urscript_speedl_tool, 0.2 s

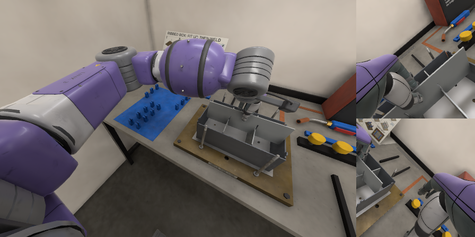R 415 181 119, 0 100 0, 24 0 97, 72, tips 15 -12 123, 16 105 124, 6 44 74, -10 40 66. L 228 287 292, 8 100 6, -68 9 -73, 0, tips 16 -39 124, 21 -52 126, 4 -50 125, -12 -46 121. Base. Camera 432, 0 71 70, 100 0 0

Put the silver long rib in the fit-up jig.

speedl(in_tool([0.000, 0.000, 0.000, 0.00, 0.00, 0.00]), a=5) # right
rq_move(66) # right
set_thumb([0.000, 0.000, 0.000]) # right
set_index([0.000, 0.000, 0.000]) # right
set_middle([0.000, 0.000, 0.000]) # right
set_ring([0.000, 0.000, 0.000]) # right
speedl(in_tool([-0.004, 0.010, 0.080, 0.00, 0.00, 0.00]), a=5) # left
rq_move(255) # left
set_thumb([0.000, 0.000, 0.000]) # left
set_index([0.000, 0.000, 0.000]) # left
set_middle([0.000, 0.000, 0.000]) # left
set_ring([0.000, 0.000, 0.000]) # left
set_base([0.000, 0.000, 0.00])
